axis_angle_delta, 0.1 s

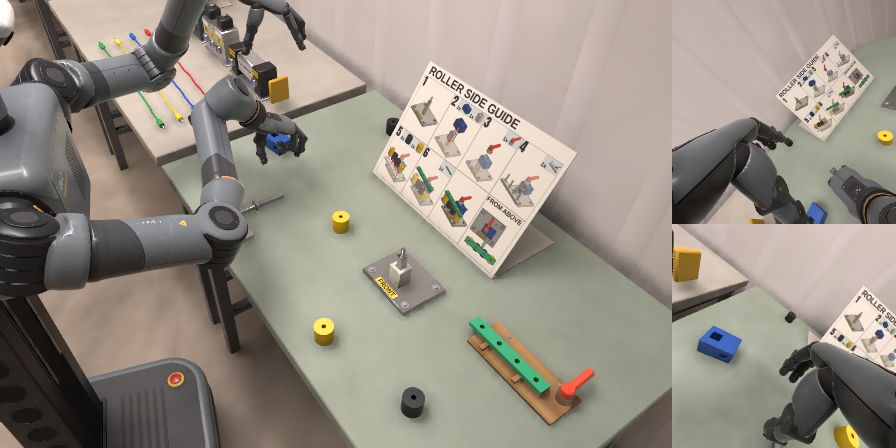R 528 229 86, 0 0 -100, 98 19 0, 63, tips 16 7 123, 27 86 125, 6 87 124, -13 40 66. L 543 270 338, 0 0 -100, -100 0 0, 96, tips 17 13 122, 29 -106 123, 6 -107 125, -18 -107 121. Base. Camera 348 -838 892, 21 69 -70, 96 -29 0

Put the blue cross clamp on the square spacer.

right position: 0.0 0.0 0.0; thumb: 0.0 0.1 0.0; index: 0.0 -0.1 0.0; middle: 0.0 0.0 0.0; ring: 0.0 0.0 0.0
left position: 0.0 0.0 0.0
base: 0.4 0.0 0.5
